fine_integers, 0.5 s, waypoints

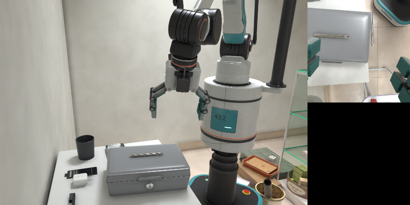R 657 -24 236, -25 -19 -95, -49 87 -4, 120. Camera 1244 230 469, -83 -47 -30, -49 87 1
65662,-2360,23608,7052,-27580,1725,11986

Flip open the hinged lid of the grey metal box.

71725,-8343,15807,9047,-25855,1841,11987
